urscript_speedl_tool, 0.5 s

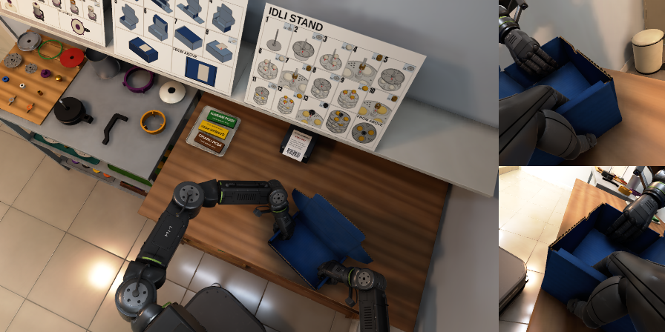R 259 1301 81, -16 96 -22, -74 3 68, 3, tips 16 32 103, 18 48 104, 4 48 103, -10 50 101, -23 51 91. L 104 1303 238, -21 97 -15, -67 -3 74, 5, tips 15 -31 104, 18 -49 105, 3 -49 105, -10 -49 101, -24 -48 92. Base. Camera 2122, 0 93 36, 100 0 0

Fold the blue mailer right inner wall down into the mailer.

speedl(in_tool([0.000, 0.001, 0.001, 0.00, 0.01, 0.00]), a=5) # right
rq_move(255) # right
set_thumb([-0.005, -0.026, 0.016]) # right
set_index([0.001, 0.015, 0.008]) # right
set_middle([0.000, 0.005, 0.003]) # right
set_ring([-0.002, 0.000, 0.000]) # right
set_little([0.000, 0.000, 0.000]) # right
speedl(in_tool([0.000, 0.000, 0.000, 0.00, 0.00, 0.00]), a=5) # left
rq_move(254) # left
set_thumb([0.000, 0.000, 0.000]) # left
set_index([0.000, 0.000, 0.000]) # left
set_middle([0.000, 0.000, 0.000]) # left
set_ring([0.000, 0.000, 0.000]) # left
set_little([0.000, 0.000, 0.000]) # left
set_base([0.000, 0.000, 0.000])
